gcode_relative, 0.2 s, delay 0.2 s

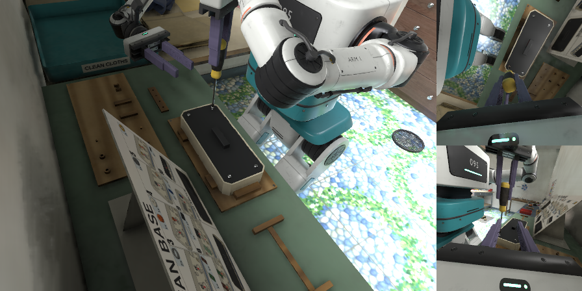R 352 -123 145, -25 97 -7, 97 25 0, 44. L 299 -39 211, 1 0 -100, 88 48 1, 29. Base. Camera 672 467 583, -42 -52 -74, -83 55 9

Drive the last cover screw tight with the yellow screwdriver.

T1 G91 G1 X0.0 Y0.0 Z0.0 A0.0 B0.0 C0.0 S43.8
T2 G91 G1 X0.0 Y0.0 Z0.0 A0.1 B0.1 C1.8 S0.3
